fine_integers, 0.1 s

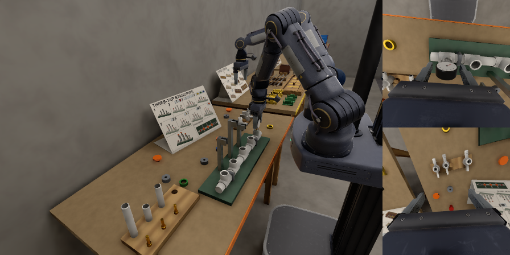R 521 -360 281, 0 0 -100, 23 97 0, 110. L 350 -72 130, 0 -1 -100, 11 99 -1, 68. Base. Camera 173 936 628, 45 -77 -45, -88 -46 -9
52148,-36023,28113,-3655,-31190,-13,11000,34974,-7166,13015,-1657,-31358,101,6796,0,0,0

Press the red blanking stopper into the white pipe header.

52808,-36090,28158,-3658,-31222,14,11000,34939,-7139,13577,-1658,-31352,90,6796,2,3,1
